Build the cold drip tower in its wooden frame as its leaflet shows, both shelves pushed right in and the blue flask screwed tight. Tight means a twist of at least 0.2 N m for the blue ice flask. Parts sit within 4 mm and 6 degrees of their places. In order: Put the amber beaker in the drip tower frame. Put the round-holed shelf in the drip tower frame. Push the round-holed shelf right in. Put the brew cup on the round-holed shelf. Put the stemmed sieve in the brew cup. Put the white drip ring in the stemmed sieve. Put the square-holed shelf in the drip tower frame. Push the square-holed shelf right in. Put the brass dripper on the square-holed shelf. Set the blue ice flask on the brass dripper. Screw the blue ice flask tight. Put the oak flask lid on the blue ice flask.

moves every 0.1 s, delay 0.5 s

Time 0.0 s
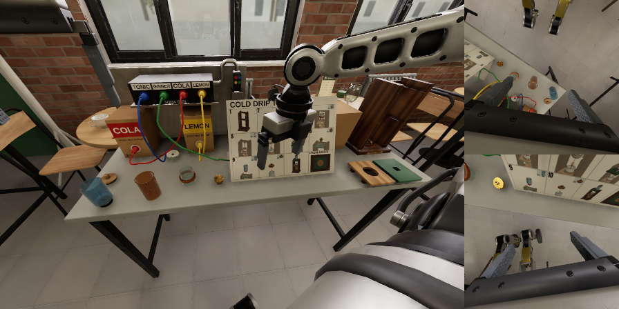C539 R531567329500600500587500549110e596497302 L443522301500600500413500451110e404491245 E471539

L500500500500500500480
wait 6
L501501501500500499500
L503504502501500497500
L506508504501499494500
L509512506501499492500e495506500
L512515508502499489500e493508499
L515516509502498486500e490512500
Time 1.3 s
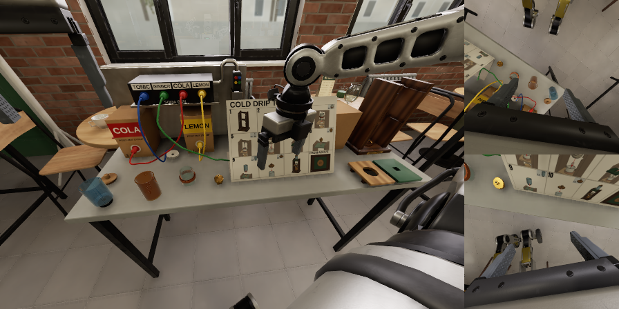C539 R531567329500600500587500549110e596497302 L443522301500600500413500451090e403491246 E471539

L518517511502496483500e489515500
L521519512503495480500e488516499
L523518512503493478500e486519498
L524516512502491476500e486521497
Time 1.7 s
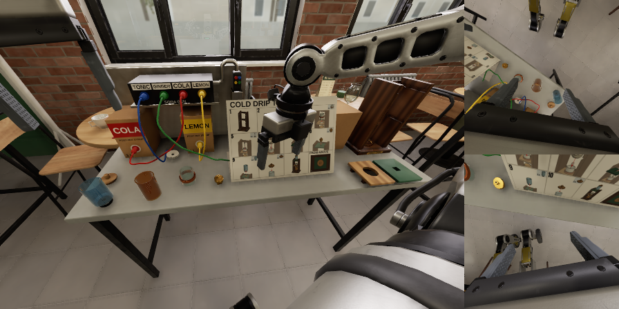C539 R531567329500600500587500549110e596497302 L446526303510599502414510450090e401494246 E471539

L524515514501490475500e486523497
L522512515501487473500e486524496
L519510516500485472500e485525493
L514508517499483472500e486527492
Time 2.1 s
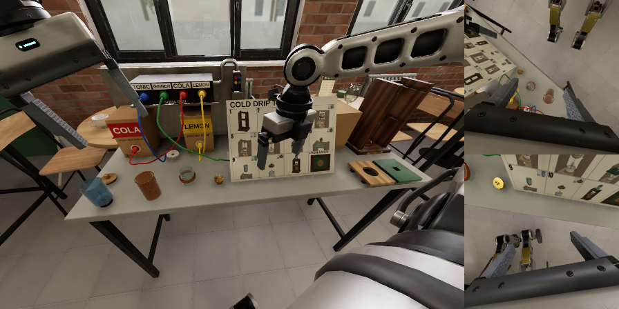C539 R531568329500600500587500549110e596497302 L455534308536593507423534446090e396501245 E471539

L509507519497480471500e486528490
L503507520496478471500e487527489
L495508520495476473500e488526487
L488511520494475474500e489527486
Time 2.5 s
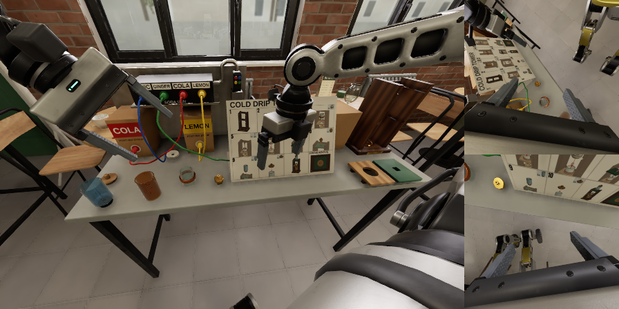C539 R531568329500600500587500549110e596497302 L464540314564576516448557437090e391509244 E471539

L481514519492474475500e491525486
L475519517491473477500
L470523514491473480500
L467527511490473482500
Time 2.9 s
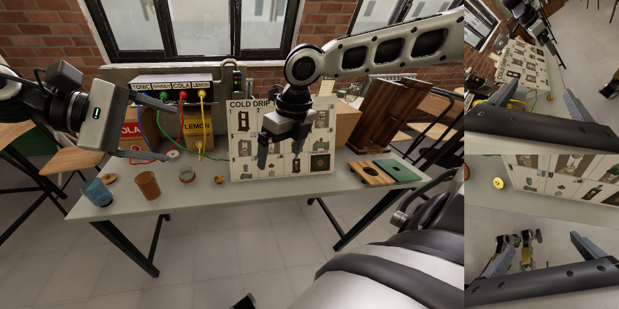C539 R531568329500600500587500549110e596497302 L468544323583540539503566425090e384523239 E471539

L465531506489474484500
L465533502490475486500
L466534498490477488500e497517485
L469533494490479490500e497514485
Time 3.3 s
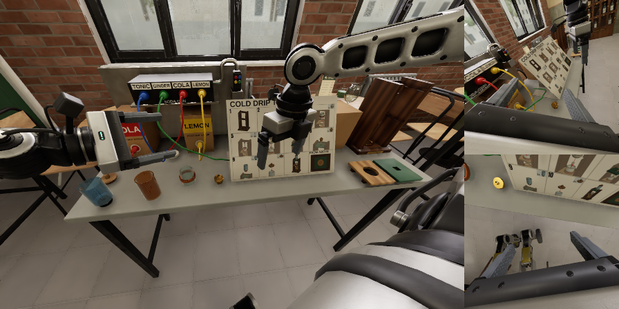C539 R531567329500600500587500549110e596497302 L459551331572518567554546430090e380534232 E471539

L472531491490481493500e498509488
L476529490491483494500
L479524490493486495500
L484519491494489497500
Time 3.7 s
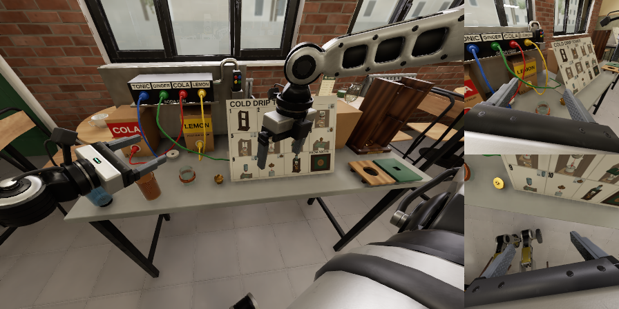C539 R531567329500600500587500549110e596497302 L445562333548516586583523449090e379539227 E471539

L488514493495492498500
L493509495497496499500
hold
L500501499500500500500
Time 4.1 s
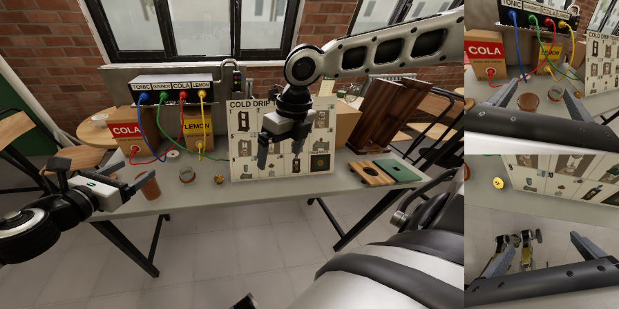C539 R531568329500600500587500549110e596497302 L432578329522526594597504477090e378546221 E471539

L501500500
hold
hold
hold
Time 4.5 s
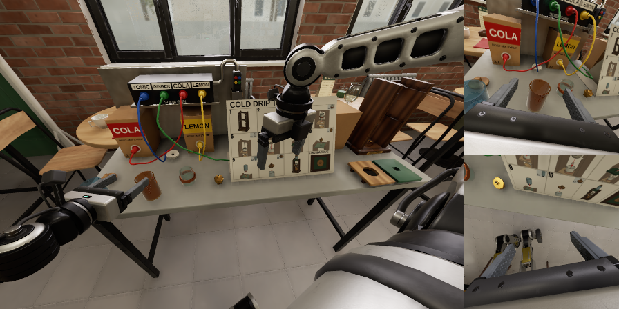C539 R531568329500600500587500549110e596497302 L427583326513531594599500486090e378546219 E471539

L500504501
L500509502
L500514504
L500518504
L501515503
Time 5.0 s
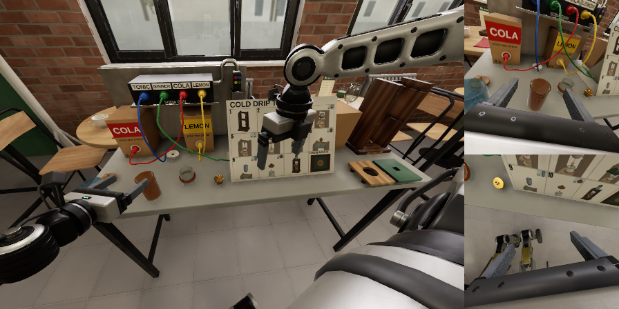C539 R531568329500600500587500549110e596497302 L427584326513531594599500486090e378546219 E471539

L501509502
L500504501
hold
hold
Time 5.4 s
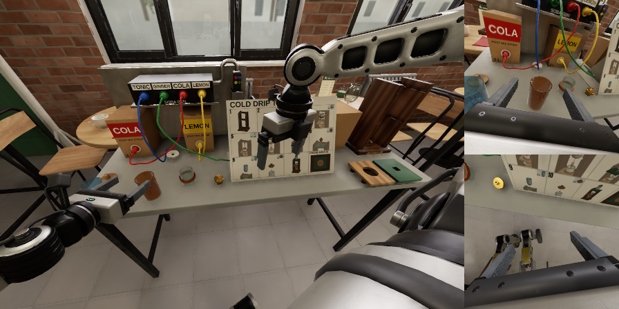C539 R531568329500600500587500549110e596497302 L427587327513531594599500486090e379549220 E471539

L501504505
L502508511
L503512516
L503514518500499499500
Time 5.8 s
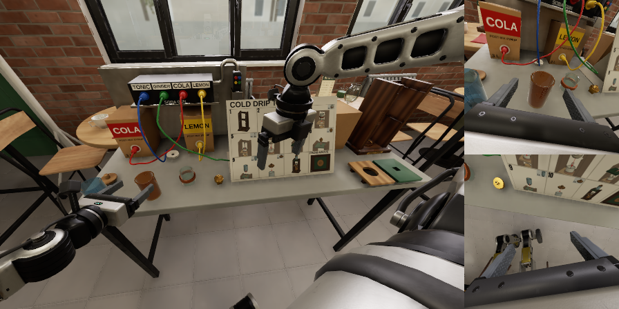C539 R531568329500600500587500549110e596497302 L428592328513531594599500486090e380552221 E471539

L504514518
L504513517
L502510513
L501507508
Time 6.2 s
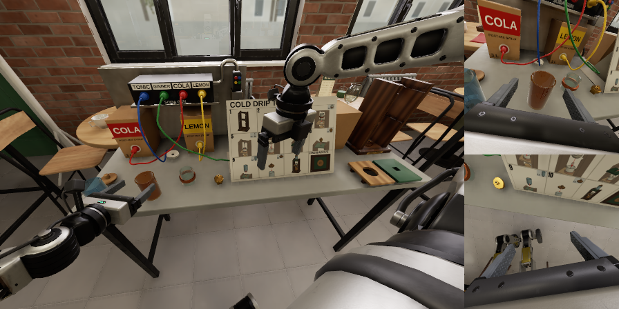C539 R531568329500600500587500549110e596497302 L428594331513531594599500486090e381555225 E471539

L500503503
L500501501
L500500500
L500500500499500500460
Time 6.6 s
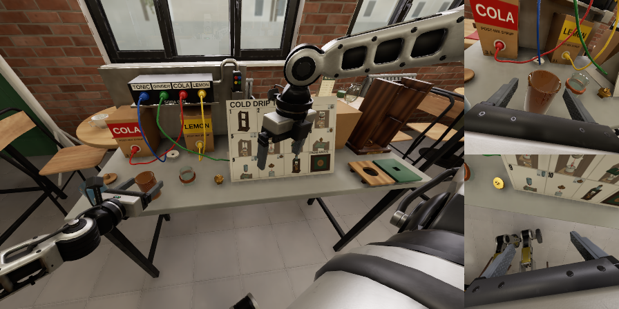C539 R531568329500600500587500549110e596497302 L430600339513531594599499487090e385559231 E471539

L500500500499500500460
L500500500500500500460
L500500500500500500460
L500500500500500500490
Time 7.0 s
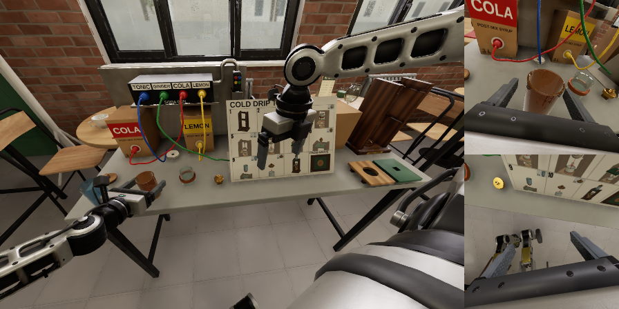C539 R531568329500600500587500549110e596497302 L430602340513531594599499487090e386560232 E471539

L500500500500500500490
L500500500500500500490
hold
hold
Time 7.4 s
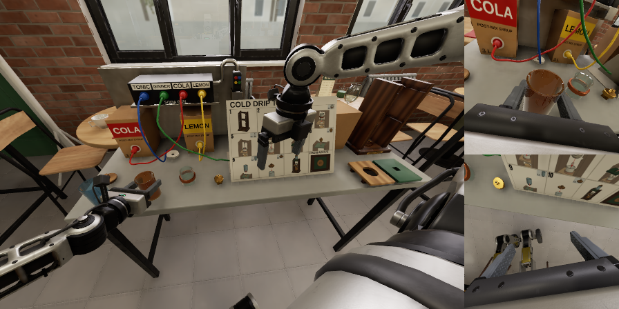C539 R531568329500600500587500549110e596497302 L430601340513531594599499487057e386560232 E471539

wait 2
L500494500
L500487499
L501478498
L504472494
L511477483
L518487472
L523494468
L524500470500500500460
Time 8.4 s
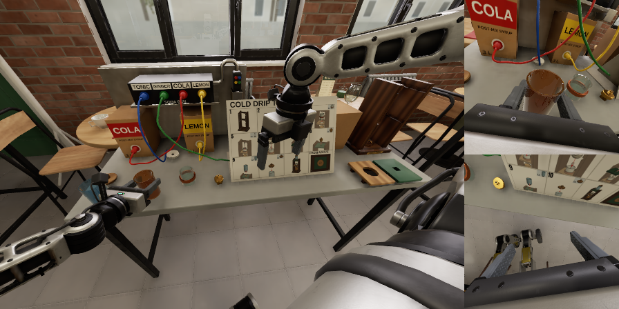C539 R531568329500600500587500549110e596497302 L430598340513532594599499487057e384555232 E471539

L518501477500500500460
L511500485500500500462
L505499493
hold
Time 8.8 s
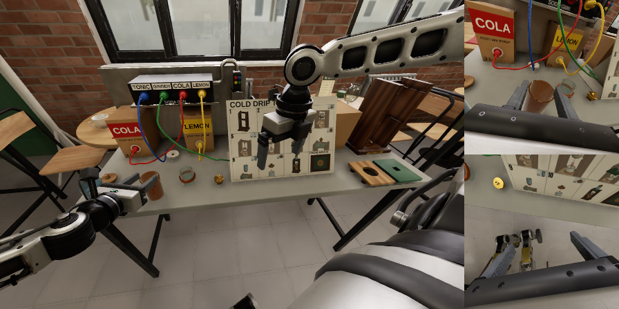C539 R531568329500600500587500549110e596497302 L435589331512531594599500487047e382552228 E471539

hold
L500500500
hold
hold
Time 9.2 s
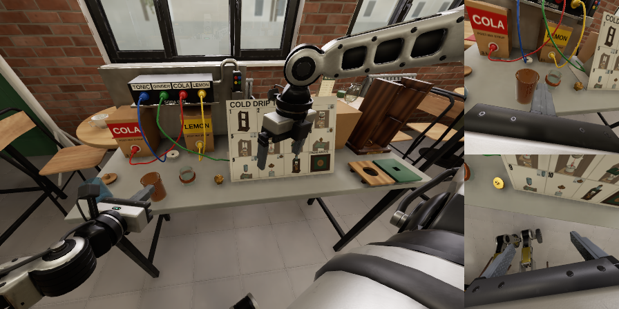C539 R531568329500600500587500549110e596497302 L442589322512531594599500487000e381554226 E471539

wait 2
L497502502500500500540
L493503504500500500540
L489504505500500500540
L488505505500500500540
L487505506500500500540
L487504506501500500514
L489503506
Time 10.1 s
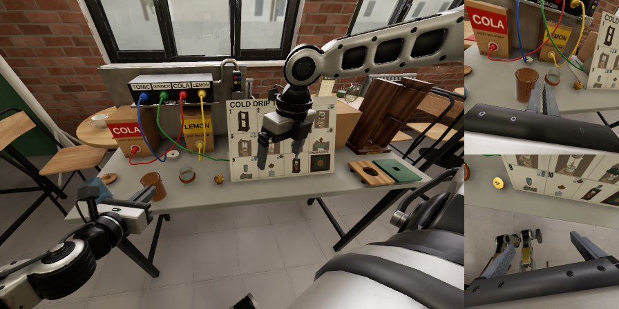C539 R531568329500600500587500549110e596497302 L441590323513531594599500487037e381554226 E471539

L492503504
L495501503500500501500
L498500501
hold
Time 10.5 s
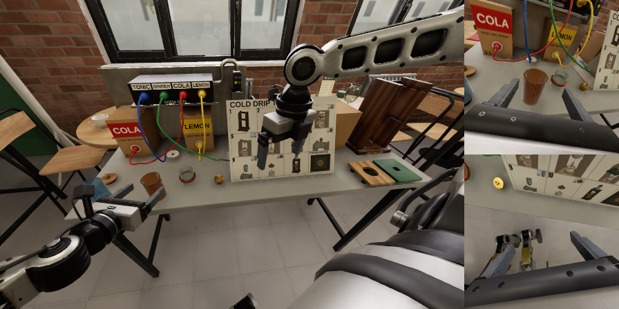C539 R531568329500600500587500549110e596497302 L435592325512531594599500487090e381554224 E471539

hold
L500503505
L501507511
L503511517500501499500
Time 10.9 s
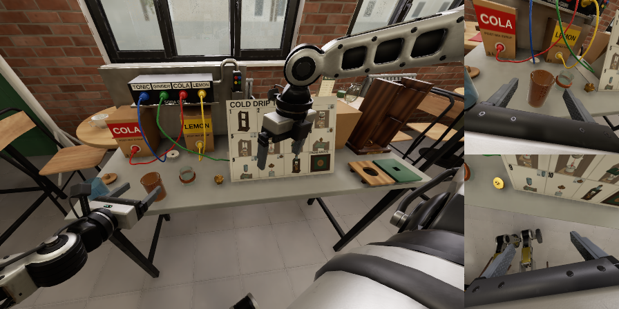C539 R531568329500600500587500549110e596497302 L433593327512531594599500487090e381554223 E471539

L504513520
L504513519
L503510517
L502507513
L501505508
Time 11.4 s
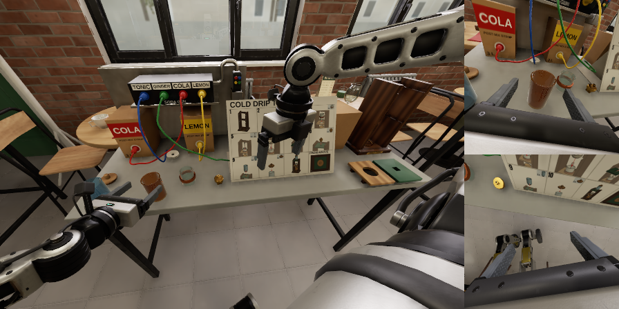C539 R531568329500600500587500549110e596497302 L433595330513531594599500487090e382556227 E471539

L500503503
hold
hold
L500500500500500500460
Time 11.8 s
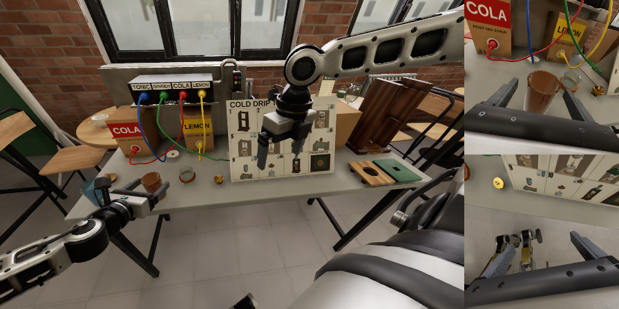C539 R531568329500600500587500549110e596497302 L435600338513531594599500486090e386559233 E471539

L500500500500500500460
L500500500500500500460
L500500500500500500490
L500500500500500500490
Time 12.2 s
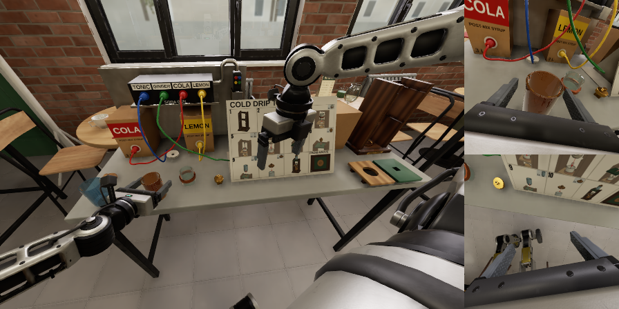C539 R531568329500600500587500549110e596497302 L435601340513531594599500486090e386560234 E471539

L500500500500500500490
hold
hold
hold
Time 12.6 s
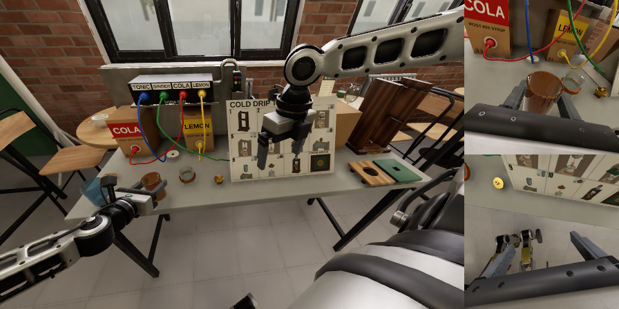C539 R531568329500600500587500549110e596497302 L435601340513531594599500486057e386560233 E471539

hold
L499494500
L500487499
L501477498
L503472494
L510477482
L517486471
L522493467
L523498468
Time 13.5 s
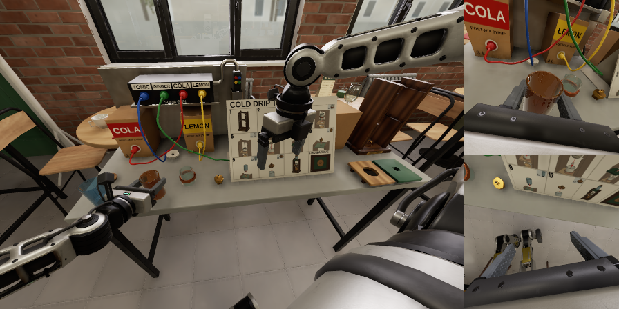C539 R531568329500600500587500549110e596497302 L435595339513531594599500486057e385556234 E471539

L517500476
L510500485
L505500493
hold
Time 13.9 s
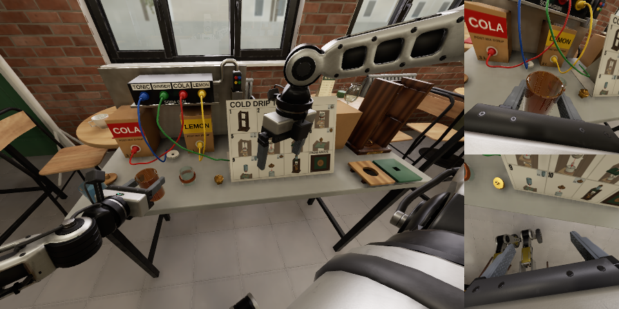C539 R531568329500600500587500549110e596497302 L440588330513531594599500486057e383552231 E471539

hold
hold
B500500497
B500500492
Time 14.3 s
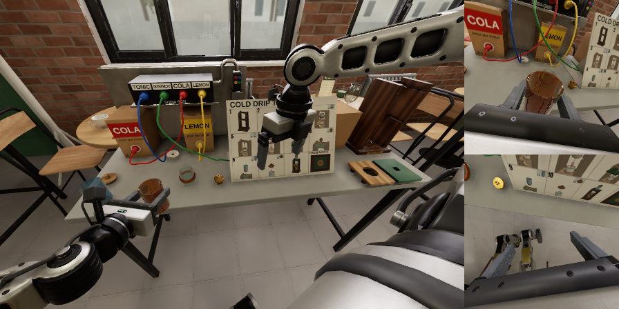C539 R531568329500600500587500549110e596497302 L447588320513531594599500486057e382555228 E471539

B500500487
B500500482
B500500476
L501500500 B500500471
R501500500 B500500466
B500500461
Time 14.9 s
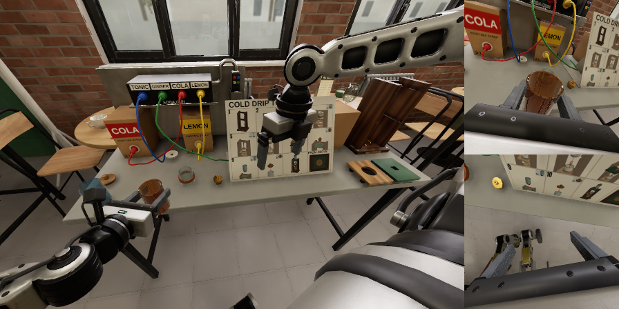C539 R531568329500600500587500549110e596497302 L447588320513531594599500486057e382555228 E471539

B500500456
B500500451
B500500447
L501499500 B500500443
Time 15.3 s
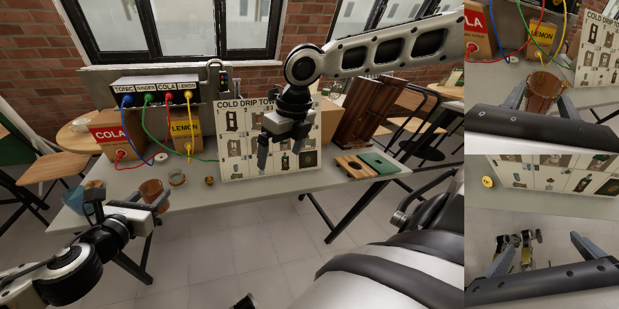C539 R531568329500600500587500549110e597497301 L447588321513531594599500486057e383555230 E471539

B500500439
B500500435
R501500500 B500500432
B500500429
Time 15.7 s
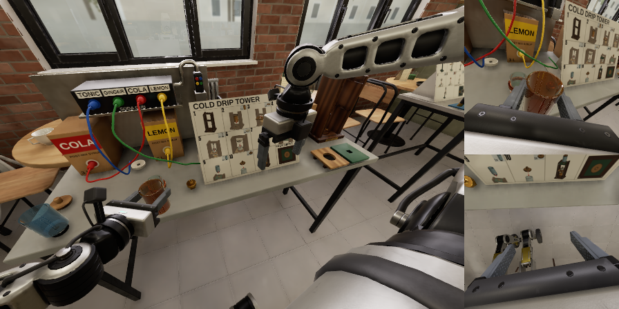C539 R531568329500600500587500549110e596497302 L447588321513531594599500486057e383555228 E471539

L500500500 B500500426
B500500424
B500500421
R500500499 B500500419
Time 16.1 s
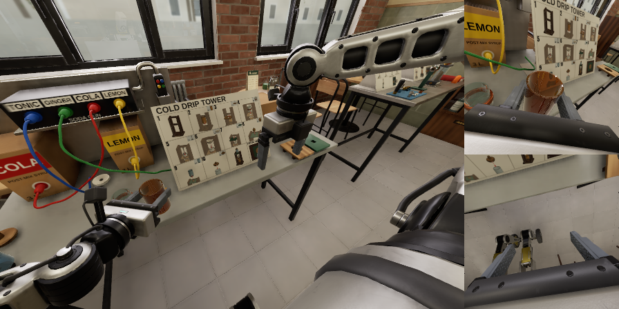C539 R531568329500600500587500549110e596497302 L447588321513531594599500486057e383555228 E471539

B500500418
B500500417
B500500416
B500500416
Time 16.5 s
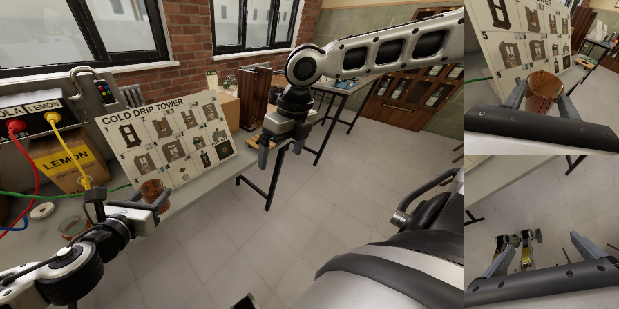C539 R531568329500600500587500549110e599498299 L447588321513531594599500486057e383555232 E471539

B500500416
B500500416
B500500416
B500500417
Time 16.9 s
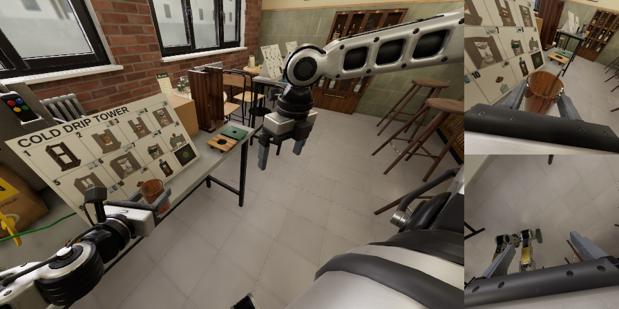C539 R531568328500600500587500549110e599498299 L447588321513531594599500486057e383555232 E471539

B500500418
B500500420
B500500422
B500500424
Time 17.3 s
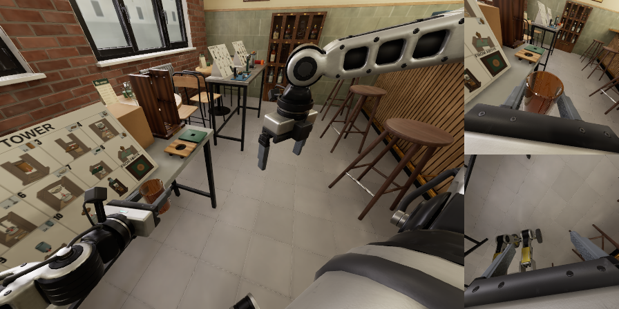C539 R531568328500600500587500549110e597498302 L447588321513531594599500486057e383555228 E471539

B500500427
B500500430
B500500433
B500500437
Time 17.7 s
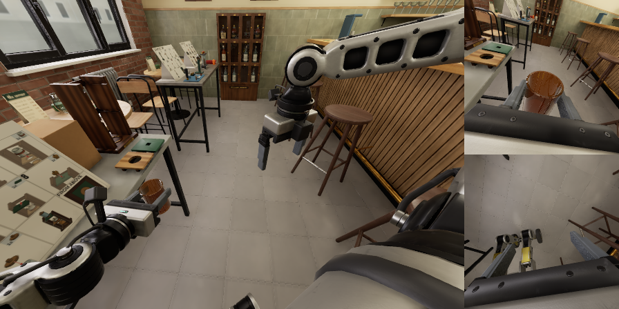C539 R531568328500600500587500549110e599498299 L447588321513531594599500486057e383555232 E471539

B500500441
B500500444
B500500448
B500500453
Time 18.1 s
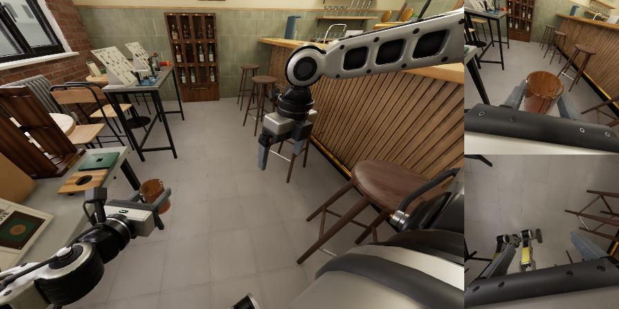C539 R531568328500600500587500549110e599498299 L447588321513531594599500486057e383555231 E471539

R499500500 B500500458
B500500463
B500500468
B500500472
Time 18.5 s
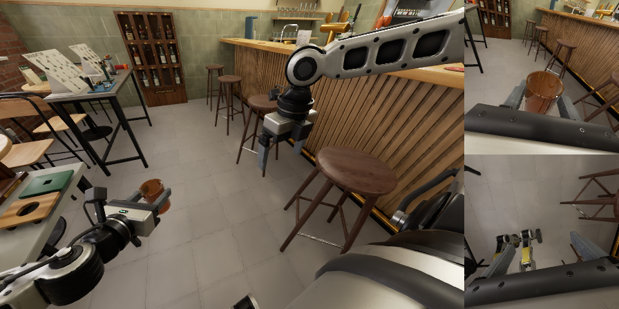C539 R531568328500600500587500549110e598498300 L447588321513531594599500486057e383555230 E471539

L499499499 B500500477
B500500483
R499500500 L499500500 B500500489
B500500494
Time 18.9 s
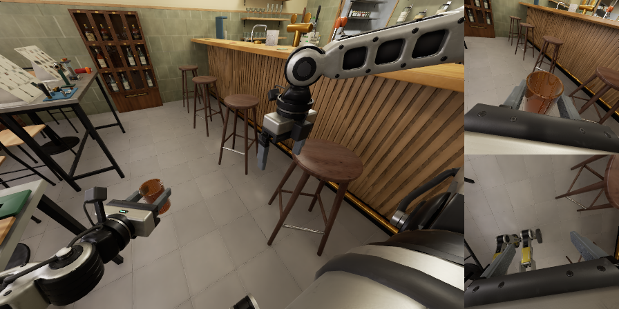C539 R531568328500600500587500549110e596497302 L447588321513531594599500486057e383555228 E471539

B503500499
B511500500
R500500501 B522500500
B534500500
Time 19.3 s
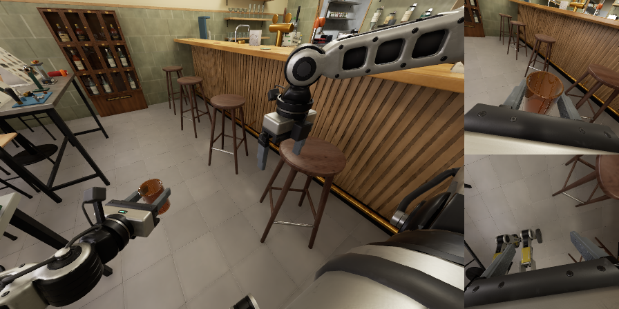C539 R531568328500600500587500549110e596497302 L447588320513531594599500486057e382555228 E471539

B544500500
B552500499
B558500499
B563500500
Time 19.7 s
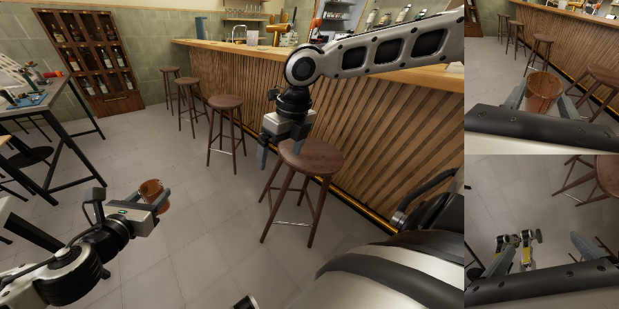C539 R531567329500600500587500549110e595497304 L447588321513531594599500486057e381555230 E471539

B564500500
B563500500
B561500500
B556500499
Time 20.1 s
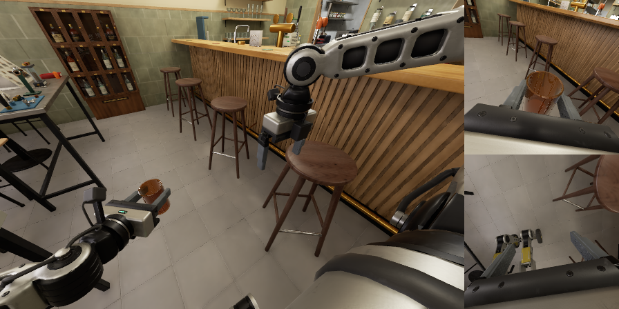C539 R531567329500600500587500549110e594497305 L447588321513531594599500486057e381555231 E471539

B549500499
B540500500
B529500500
B518500500
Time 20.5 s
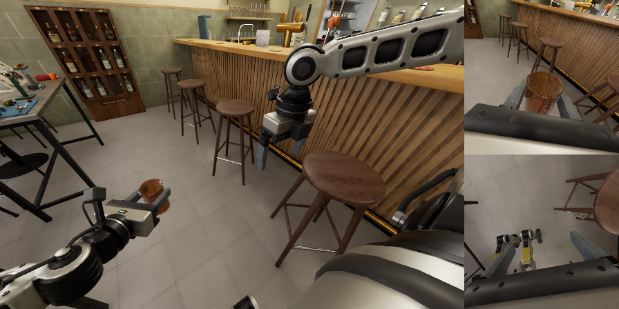C539 R531568329500600500587500549110e596497302 L447588321513531594599500486057e383555228 E471539

B507500499
B501500491
B499500479
B500500475
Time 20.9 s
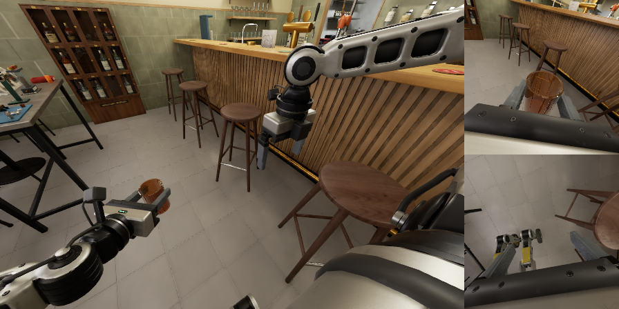C539 R531568328500600500587500549110e596497302 L447588321514531594599499486057e383555228 E471539

B500500483
hold
hold
hold
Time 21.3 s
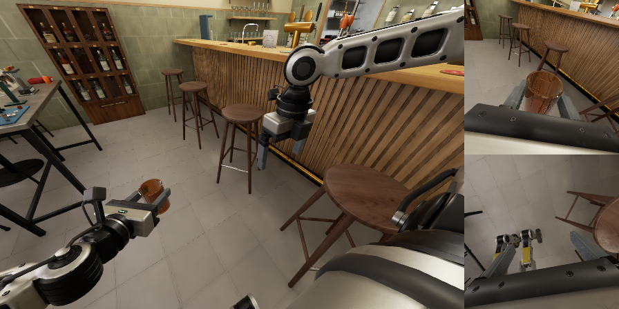C539 R531567329500600500587500549110e597497301 L447588321514531594599500486057e383555229 E471539

hold
hold
L495500496
L489500491
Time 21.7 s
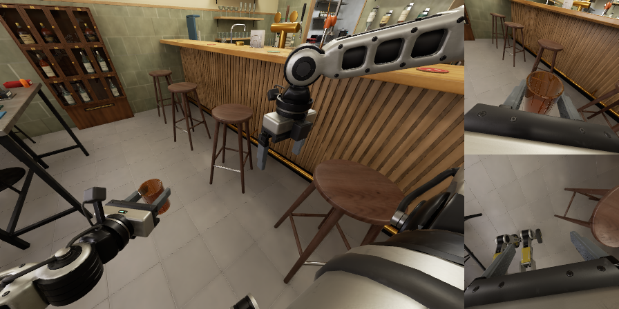C539 R531567329500600500587500549110e596497302 L447588321513531594599500486057e382555228 E471539

L480499484
L471498477
L462499470
L457499466
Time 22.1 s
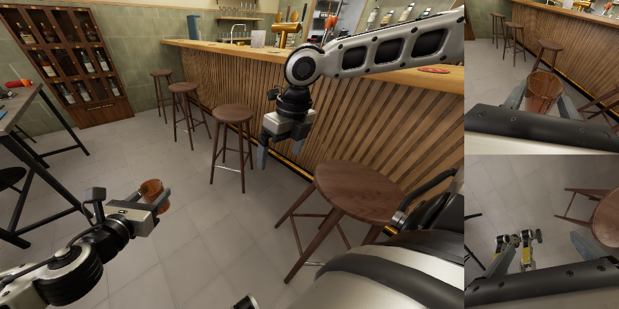C539 R531568329500600500587500549110e596497302 L447588320513531594599500486057e382555227 E471539

L454499464
L453498463500499500500
L453498464500497500500
L454499466500494500500
